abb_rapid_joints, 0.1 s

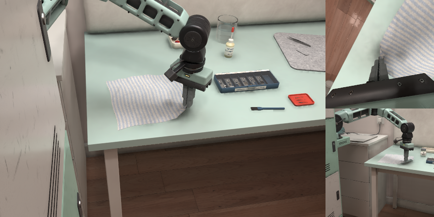R joints 20 73 -67 101 -104 -65 108, 461 -579 791, 0 0 -100, 68 74 0, 2. Torso joints 633. Camera -301 -334 1407, 76 -17 -63, -19 -98 3
MoveAbsJ [20.0,73.2,-67.2,100.8,-103.7,-65.3,108.0], vmax, fine, tool0;
g_MoveTo 1.9;
Set_torso [633.1];

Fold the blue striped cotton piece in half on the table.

MoveAbsJ [21.6,72.9,-66.2,100.1,-104.4,-64.5,97.1], vmax, fine, tool0;
g_MoveTo 2.6;
